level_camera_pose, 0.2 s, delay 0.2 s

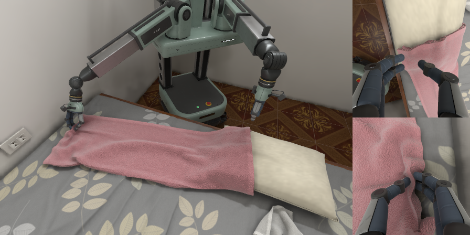R -546 740 620, -17 84 -52, -95 0 31, 3, tips 0 -9 144, 12 11 146, -12 10 146. L 355 558 545, -3 98 -17, -53 -16 -83, 27, tips 0 23 145, 12 -22 146, -12 -21 147. Camera 775, 1 73 69, 100 -1 0
R363685405483584448405500531003t500500500i500500500m500500500 L589639386497598483447484417027t500500500i500500500m500500500

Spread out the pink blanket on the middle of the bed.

R362686406483584448405500531013t500490500i500508501m500508500 Lt500501500
